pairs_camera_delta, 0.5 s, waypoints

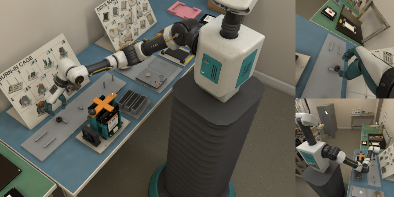R -426 54 1550, 0 67 74, -77 47 -42, 40, tips 15 19 125, 24 74 126, 6 74 126, -10 40 66, -21 39 59. Base. Camera 2154, 1 -67 -74

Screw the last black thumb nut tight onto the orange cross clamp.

position x=-15 y=+23 z=+34 rotation rx=+0.1 ry=-0.6 rz=+0.1 thumb thumb_x=+0 thumb_y=+0 thumb_z=+0 index index_x=+0 index_y=+0 index_z=+0 ring ring_x=+0 ring_y=+0 ring_z=+0 little little_x=+0 little_y=+0 little_z=-1 | base forward=+0 left=+0 turn_left=+0.0
